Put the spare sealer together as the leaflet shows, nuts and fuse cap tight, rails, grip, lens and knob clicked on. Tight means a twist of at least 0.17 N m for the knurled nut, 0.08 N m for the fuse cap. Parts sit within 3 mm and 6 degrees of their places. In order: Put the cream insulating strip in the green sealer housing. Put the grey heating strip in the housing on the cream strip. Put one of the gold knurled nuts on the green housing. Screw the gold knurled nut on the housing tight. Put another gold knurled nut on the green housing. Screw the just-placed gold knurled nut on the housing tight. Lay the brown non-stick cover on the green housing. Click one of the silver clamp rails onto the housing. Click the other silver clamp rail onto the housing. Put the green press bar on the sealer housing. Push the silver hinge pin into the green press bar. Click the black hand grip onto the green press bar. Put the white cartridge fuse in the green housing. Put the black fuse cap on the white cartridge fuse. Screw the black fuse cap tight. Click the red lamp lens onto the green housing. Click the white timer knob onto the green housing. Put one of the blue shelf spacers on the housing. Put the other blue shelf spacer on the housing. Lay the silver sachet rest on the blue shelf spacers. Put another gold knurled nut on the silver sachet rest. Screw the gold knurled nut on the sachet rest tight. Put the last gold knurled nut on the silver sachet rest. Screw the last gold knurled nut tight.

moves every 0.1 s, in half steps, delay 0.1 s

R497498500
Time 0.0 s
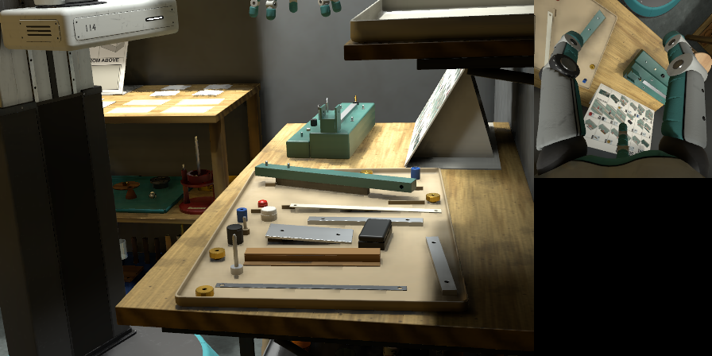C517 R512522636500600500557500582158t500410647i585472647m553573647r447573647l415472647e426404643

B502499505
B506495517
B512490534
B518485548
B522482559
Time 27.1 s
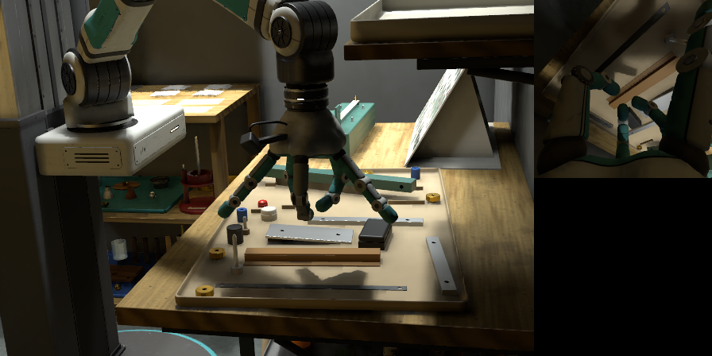C517 R508582489499600498522502597026t500479633i612464630m512517633r488517632l388464630e450494571

R497520480
hold
hold
hold
hold
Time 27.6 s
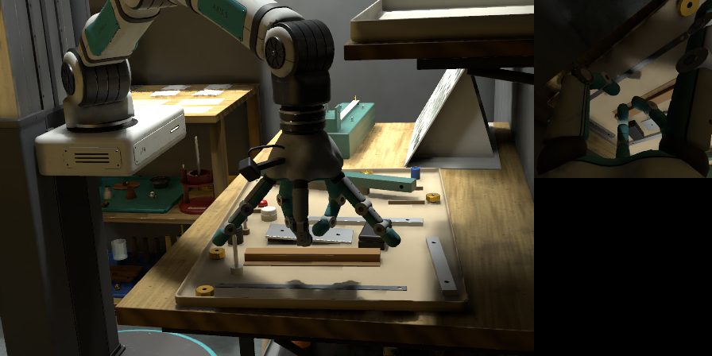C517 R507587482500600497517503598026t500479633i612464630m512517633r488517632l388464630e451500566

hold
R501498504
R502498506
hold
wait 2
R501520502
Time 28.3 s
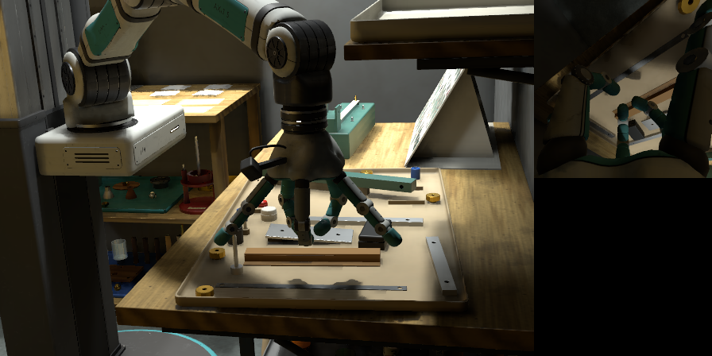C517 R507587483500600497517503598026t500479633i612464630m512517633r488517632l388464630e451500566

R501542502
R501552502
R500548500
R500540500
R498530501
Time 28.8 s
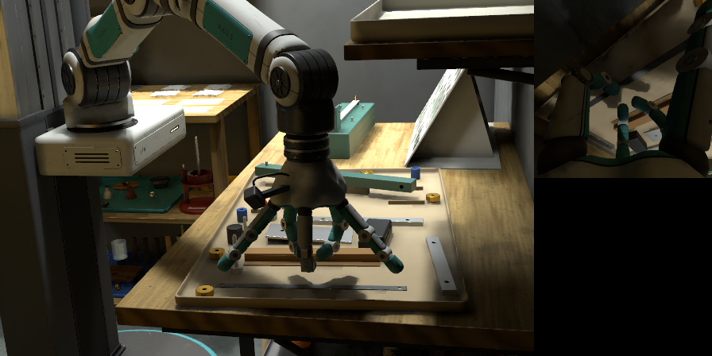C517 R507599482500600497517503598026t500479633i612464630m512517633r488517632l388464630e453505564

R498524501
R498522501
R498512501
R499502503
hold
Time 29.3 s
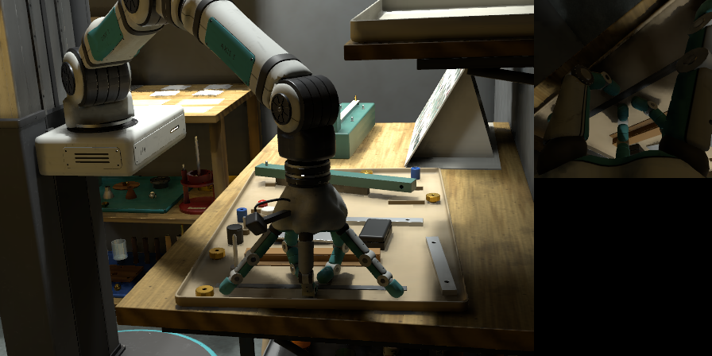C517 R507604482500600497517503598026t500479633i612464630m512517632r488517632l388464630e453507563

hold
Rt500502500m499499500r501499500
Rt500505500m497496500r503496500
hold
Rt500505500
Rt500505500m497497500r503496500
Rt500505500m497497501
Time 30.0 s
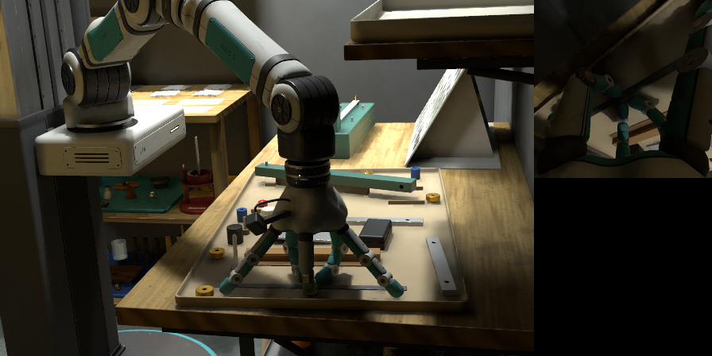C517 R507604482500600497517503598015t500485633i612464630m509513632r490513632l388464630e453507563

Rt500505500m497497501r503497501
Rt500501499m501500500r500500501
Rt500502497i499500501m500499498r501499498l501500501
Ri497501502l503501503
Rt500504498i496501503m499497499r501497499l504501504
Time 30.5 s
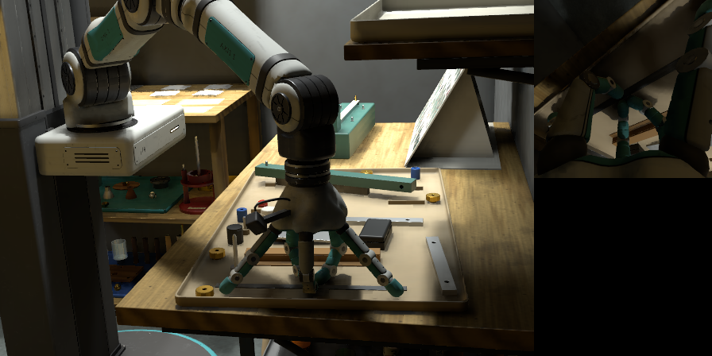C517 R507604482500600497517503598011t500487633i612464630m508511633r492511633l388464630e453507563

Ri496501503
Ri494502505l503501503
hold
Ri495502504r501497498
R498498501
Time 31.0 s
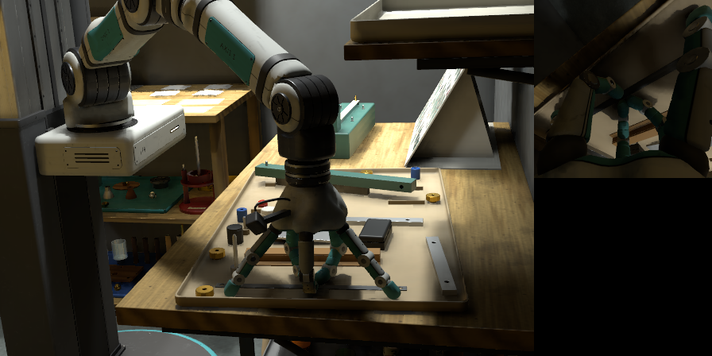C517 R507604482500600497517503598010t500487634i606466635m508511633r492511633l393465635e453507563

R499490503
R499482503500500500500
R501470502
R501462502
R499460503
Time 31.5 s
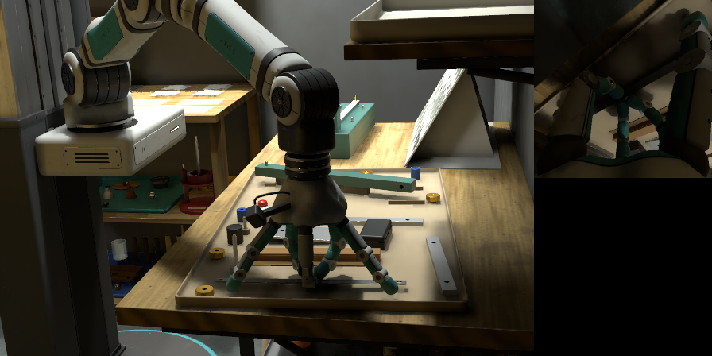C517 R508600482499600497517503598010t500487634i603467638m508511633r492511633l394466635e453504564

R499466503
R499478503
hold
hold
hold
